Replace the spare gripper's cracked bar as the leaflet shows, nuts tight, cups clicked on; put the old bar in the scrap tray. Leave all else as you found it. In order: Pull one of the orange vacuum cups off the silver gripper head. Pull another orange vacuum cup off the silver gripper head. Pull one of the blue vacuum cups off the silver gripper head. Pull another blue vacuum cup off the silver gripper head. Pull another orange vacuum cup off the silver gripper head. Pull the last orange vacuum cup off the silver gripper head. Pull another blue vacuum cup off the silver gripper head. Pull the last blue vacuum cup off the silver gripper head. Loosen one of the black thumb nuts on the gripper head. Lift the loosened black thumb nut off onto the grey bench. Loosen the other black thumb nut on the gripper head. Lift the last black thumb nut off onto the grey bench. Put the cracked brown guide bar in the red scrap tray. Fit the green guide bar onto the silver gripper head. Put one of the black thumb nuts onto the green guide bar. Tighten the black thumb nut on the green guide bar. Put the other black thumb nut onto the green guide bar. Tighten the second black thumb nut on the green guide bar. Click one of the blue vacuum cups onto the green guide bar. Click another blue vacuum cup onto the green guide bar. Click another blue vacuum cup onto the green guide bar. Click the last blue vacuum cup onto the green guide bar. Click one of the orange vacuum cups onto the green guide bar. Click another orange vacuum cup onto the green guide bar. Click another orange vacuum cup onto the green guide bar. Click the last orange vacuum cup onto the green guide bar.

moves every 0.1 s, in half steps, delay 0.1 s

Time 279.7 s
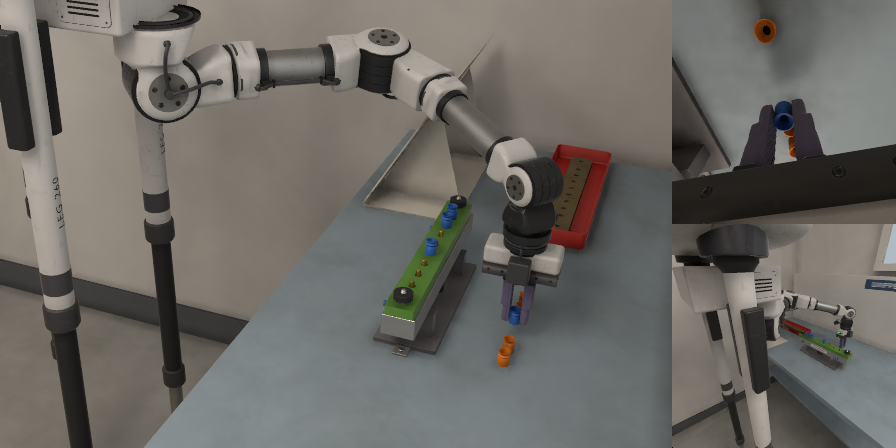C528 R573690525500600500593500464017e520611596

R455402517
R432422526
R413446532
R399472537
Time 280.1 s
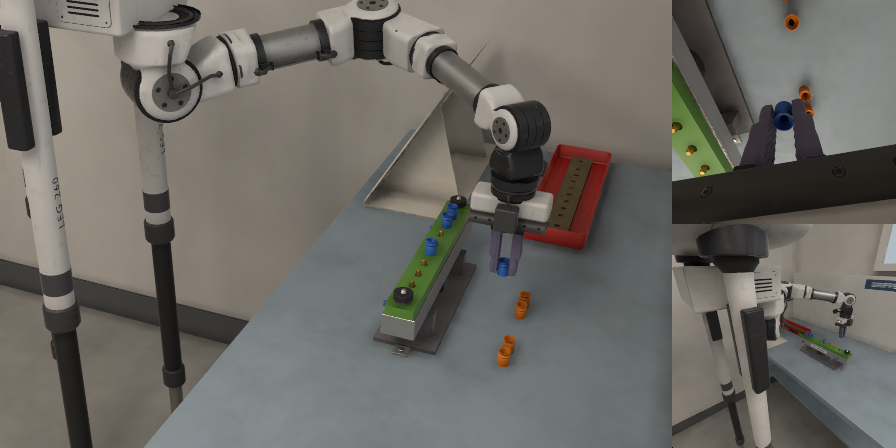C528 R564670528501600500593499464017e516599604

R397488537
R405500534
R422508528
R449520519
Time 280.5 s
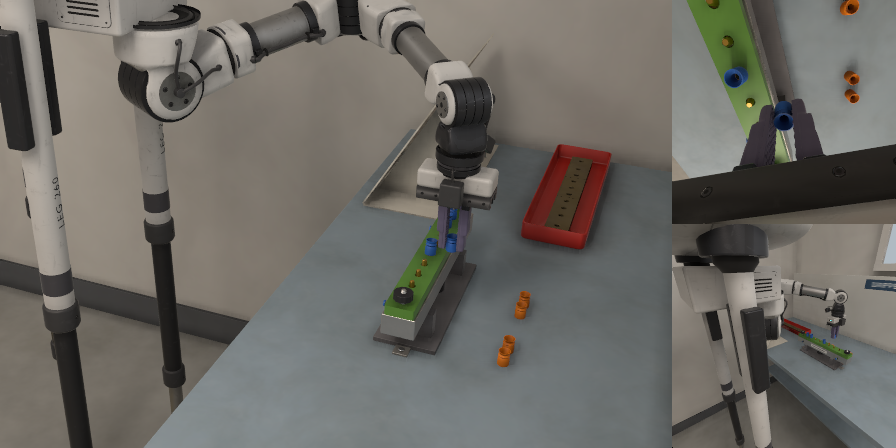C528 R545666536501600500593499464017e508593617

R473526509
R489520504
hold
R500500500
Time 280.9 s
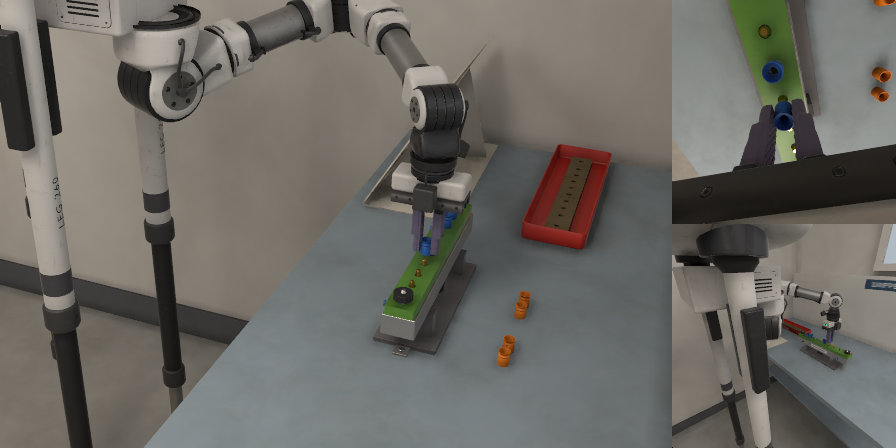C528 R538670538500600500593500464017e506594621

hold
hold
hold
R500506500
R500514500
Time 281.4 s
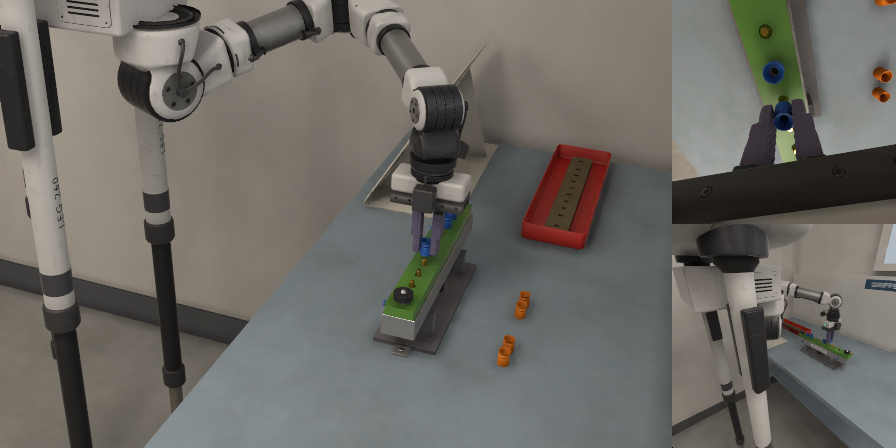C528 R538670538500600500593500464017e506594621

R500520500
R500522500
R500522500
R502524500
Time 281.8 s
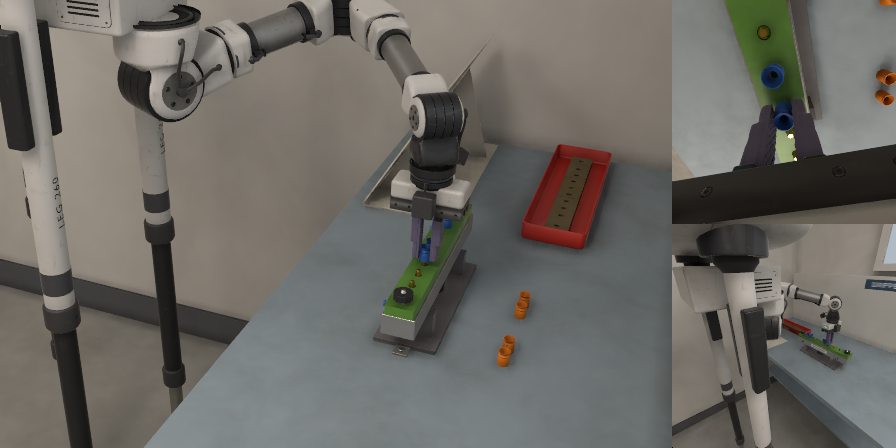C528 R538673538500600500593500464017e506596620

R502524500
hold
R502508500
R500502500
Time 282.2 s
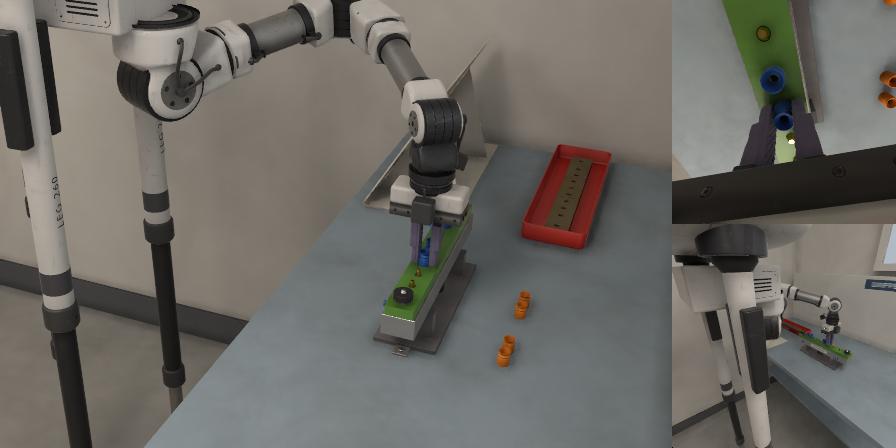C528 R538675538500600500593500464017e506597620

R500500500
hold
hold
R502500498500500500517
hold
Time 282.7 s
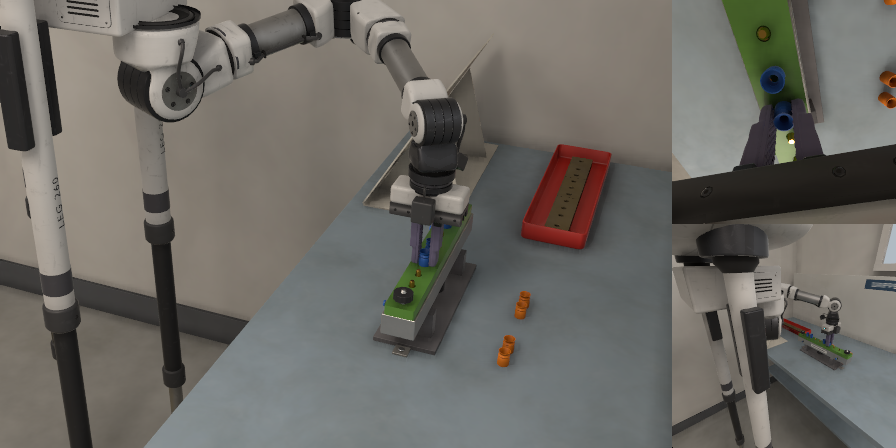C528 R538675538500600500593500464017e506597620

hold
R500500500
hold
hold
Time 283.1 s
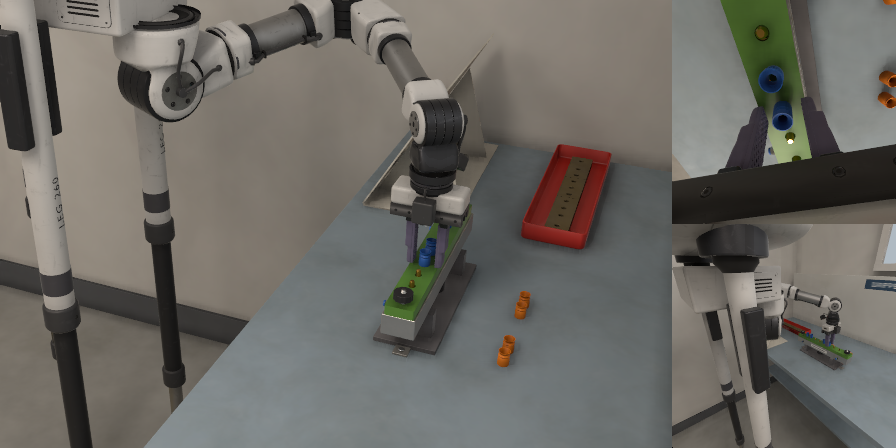C528 R538675538500600500593500464034e506597620

R502486500
R504464497
R519452482
R542458457
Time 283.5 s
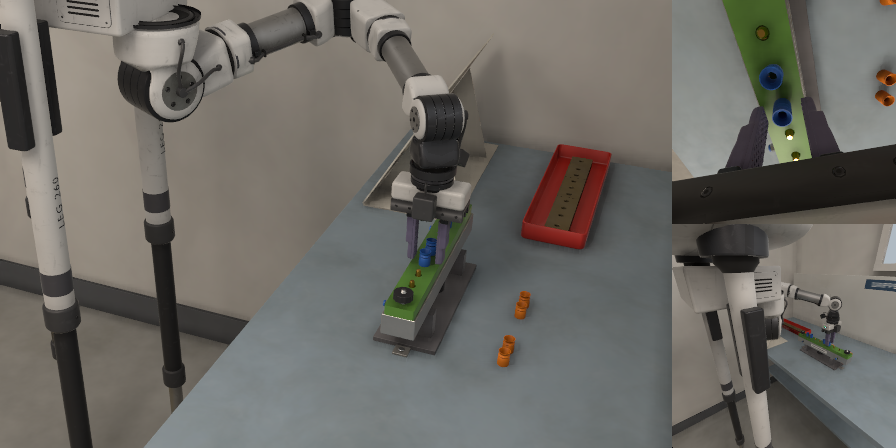C528 R538672538500600500593500464034e506595620

R566476434
R576492423
R578506423
R577518425500500498500
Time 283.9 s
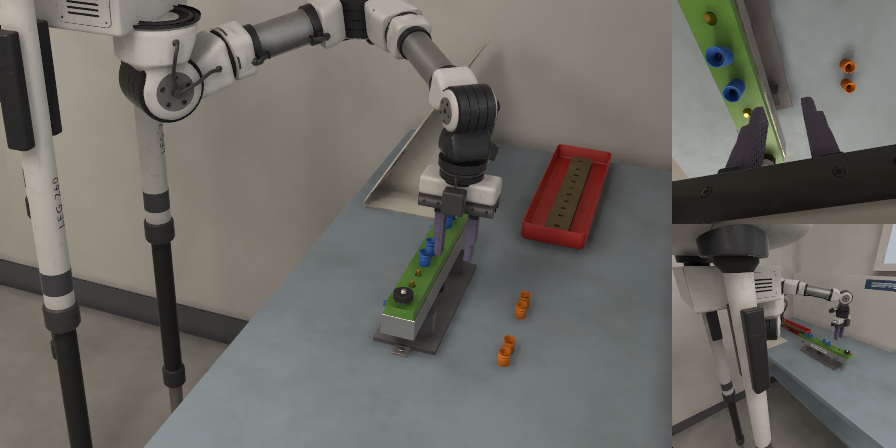C528 R549666527499600500593501464034e513595608

R570540433
R559566441
R545584458
R529592474
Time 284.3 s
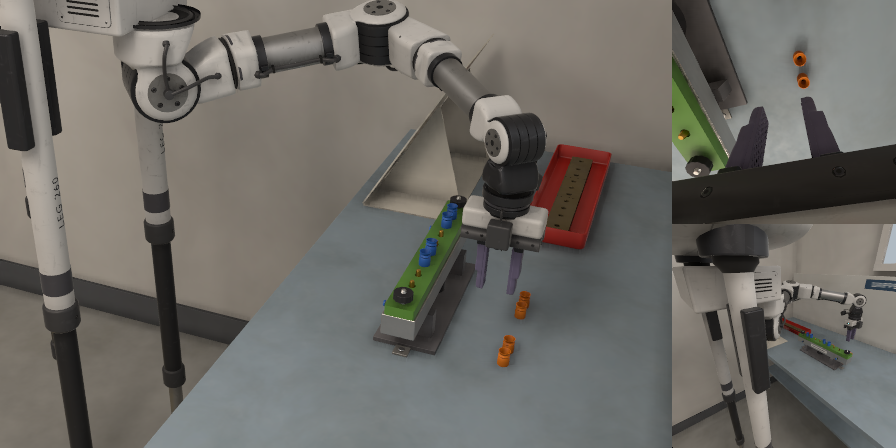C528 R563674513499600500593501464034e521601592

R516586487
R507576494
R502552500
R500526500
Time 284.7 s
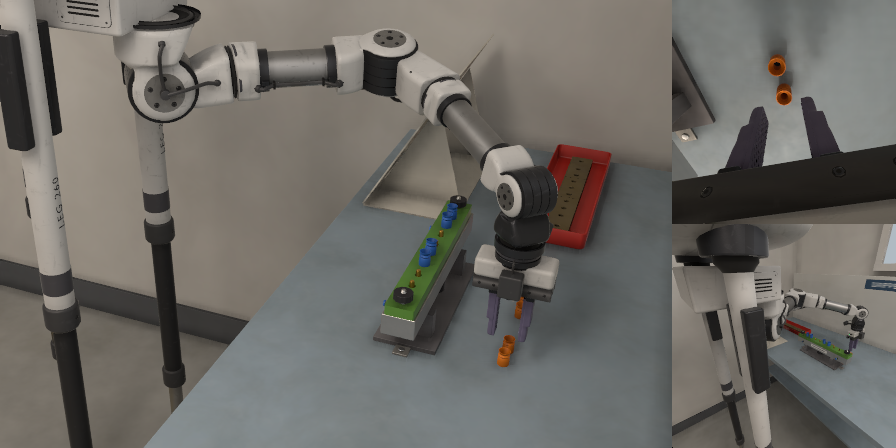C528 R567690509500600500593500464034e523611585

hold
hold
hold
R500516502
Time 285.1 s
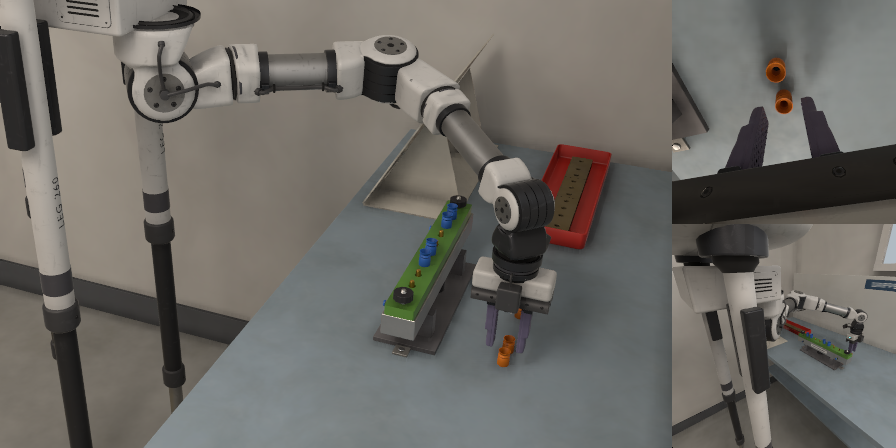C528 R567694509500600500593500464034e523613585

R500530502
R500538500
R500530498
R500518500
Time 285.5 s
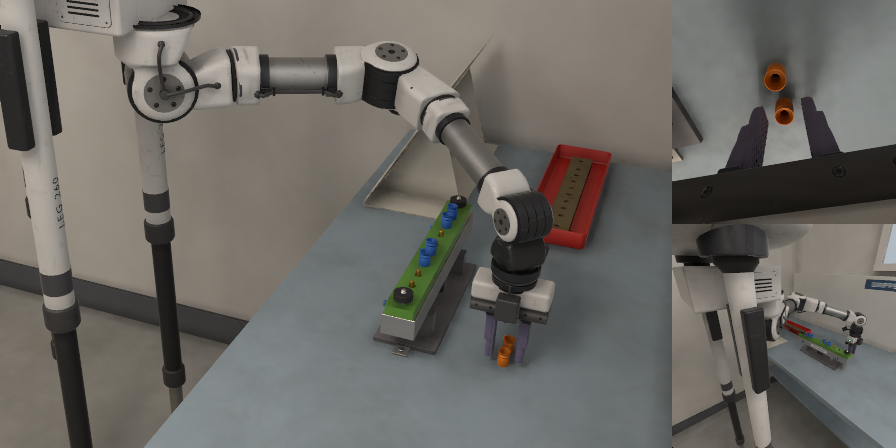C528 R567699509500600500593500464034e523615585

hold
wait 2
R500500500500500500466
hold
hold
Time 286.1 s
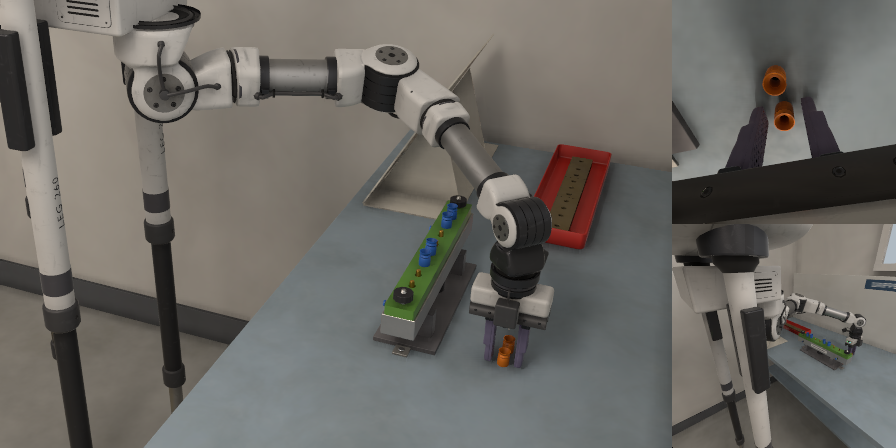C528 R567700509500600500593500464034e523616584

hold
hold
hold
R500496500
R500474500
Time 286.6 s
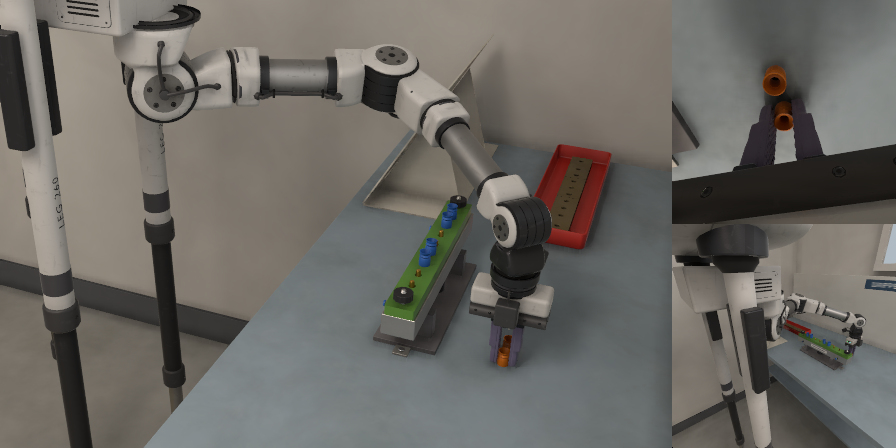C528 R567700509500600500593500464017e523616584

R498446500
R496416501
R492400502
R479394506
